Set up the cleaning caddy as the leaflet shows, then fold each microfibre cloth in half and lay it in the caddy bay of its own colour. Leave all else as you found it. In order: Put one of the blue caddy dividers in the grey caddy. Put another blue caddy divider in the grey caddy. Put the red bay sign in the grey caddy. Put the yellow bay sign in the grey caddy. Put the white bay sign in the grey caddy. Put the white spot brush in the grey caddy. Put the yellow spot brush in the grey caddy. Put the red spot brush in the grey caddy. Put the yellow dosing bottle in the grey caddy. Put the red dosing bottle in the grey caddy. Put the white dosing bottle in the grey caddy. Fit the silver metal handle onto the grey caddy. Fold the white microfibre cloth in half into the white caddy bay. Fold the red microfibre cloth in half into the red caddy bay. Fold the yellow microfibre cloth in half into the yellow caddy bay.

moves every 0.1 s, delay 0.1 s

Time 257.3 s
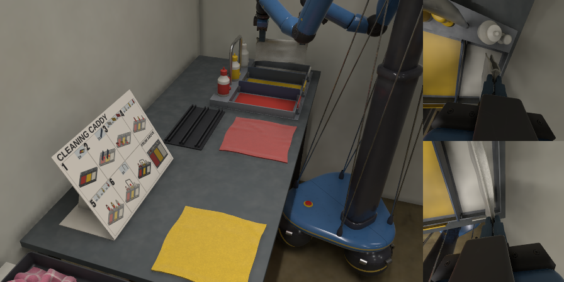C534 R612674732505597525520474594007e681638690 L563674742506597525519474595007e595634658

hold
hold
hold
hold
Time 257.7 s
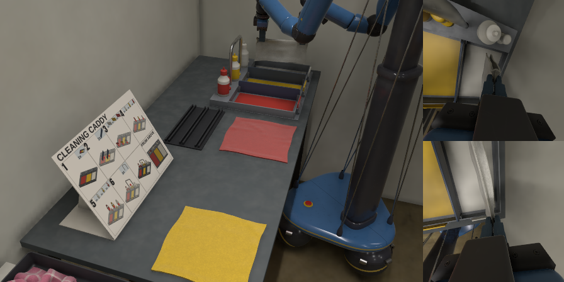C534 R612674732505597525520474595007e681638690 L563674742506597525519474595007e595634658

hold
hold
hold
hold
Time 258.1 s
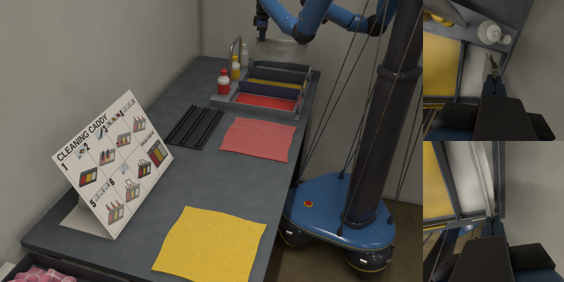C534 R612674732505597525520474595007e681638690 L563674742506597525519474595007e595634658

hold
hold
hold
hold
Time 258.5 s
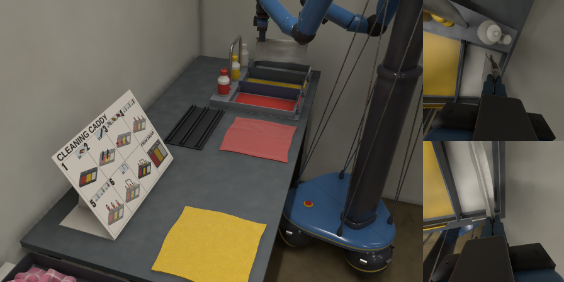C534 R612674732505597525520474595007e681638690 L563674742506597525519474595007e595634658

hold
hold
hold
R501500502 L501500503
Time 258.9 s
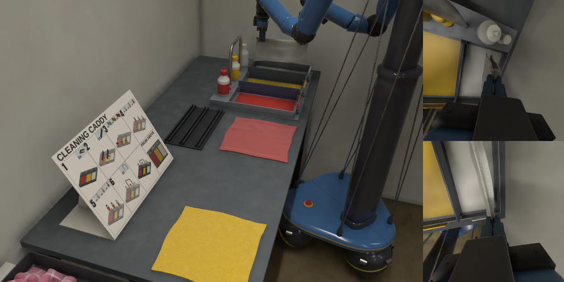C534 R612674732505597525520474595007e681638690 L563674742506597525519474595007e595634658

R502500506500501500500 L503500507500501500500
R504500510500502500500 L505500513500502500500
R505501513500503500500 L506501517500503500500
R505501514 L506501518500503501500
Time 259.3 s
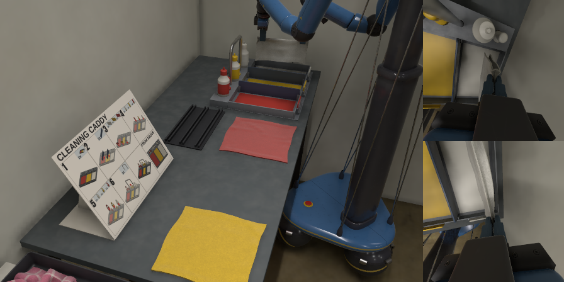C534 R613674735506597525522474594007e681638691 L564674746506597525521474594007e594633660

R505501514500502500500 L505501518500502501500
R505501514500503500500 L506501517500502500500
R505501514500503500500 L506501517500503500500
R505501514500503500500 L506501518501503500500
